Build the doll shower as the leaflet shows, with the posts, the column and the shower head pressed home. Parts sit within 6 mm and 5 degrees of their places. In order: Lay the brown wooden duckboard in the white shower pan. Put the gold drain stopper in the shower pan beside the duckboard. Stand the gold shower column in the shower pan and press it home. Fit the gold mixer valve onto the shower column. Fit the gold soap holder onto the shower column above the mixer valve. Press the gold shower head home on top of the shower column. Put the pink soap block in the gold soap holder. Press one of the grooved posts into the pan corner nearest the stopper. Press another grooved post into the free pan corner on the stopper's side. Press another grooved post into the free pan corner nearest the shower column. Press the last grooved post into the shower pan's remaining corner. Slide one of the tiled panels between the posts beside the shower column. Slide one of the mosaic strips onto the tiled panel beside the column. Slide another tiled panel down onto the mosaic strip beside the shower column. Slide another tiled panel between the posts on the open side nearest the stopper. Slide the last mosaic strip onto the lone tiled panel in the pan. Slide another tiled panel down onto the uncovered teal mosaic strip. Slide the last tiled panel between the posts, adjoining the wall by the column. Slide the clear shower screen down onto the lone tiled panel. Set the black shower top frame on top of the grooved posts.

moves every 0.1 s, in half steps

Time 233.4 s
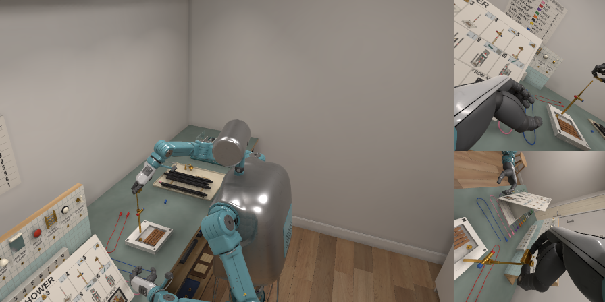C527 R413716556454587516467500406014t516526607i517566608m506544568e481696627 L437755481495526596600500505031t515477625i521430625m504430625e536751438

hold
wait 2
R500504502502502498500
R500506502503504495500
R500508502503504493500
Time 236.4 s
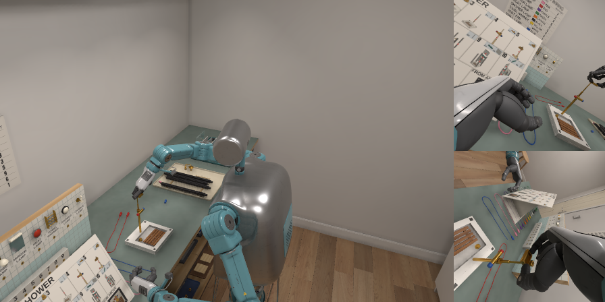C527 R414723557458589519464503407014t516526607i517566608m506544568e481697626 L437755481495526596600500505031t515477625i521430625m504430625e536751438

hold
R500500500
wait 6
R500502500
R500506500
R500508500
R500508500
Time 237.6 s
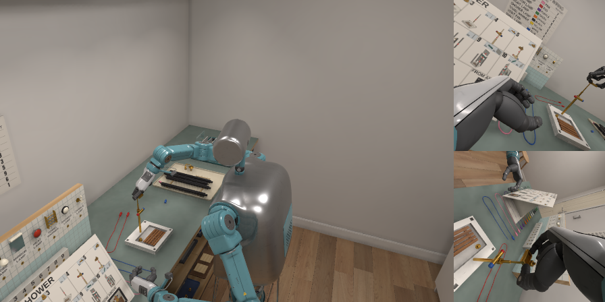C527 R414724557458589519464503407014t516526607i517566608m506544568e481698626 L437755481495526596600500505031t515477625i521430625m504430625e536750438

R500510500
R500510502
R500508502
R500508500t501501499
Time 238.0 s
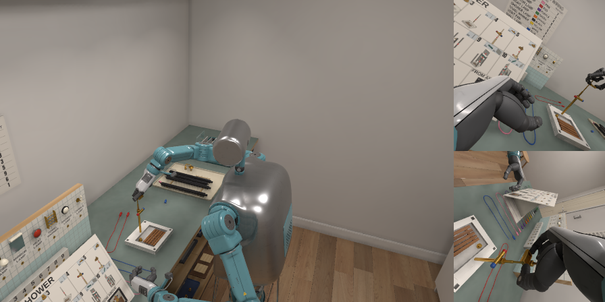C527 R414725557458589519464503407014t516526607i517566608m506544568e481699627 L437755481495526596600500505031t515477625i521430625m504430625e536750438

R502510498
R502510500
R500510500
R500510500
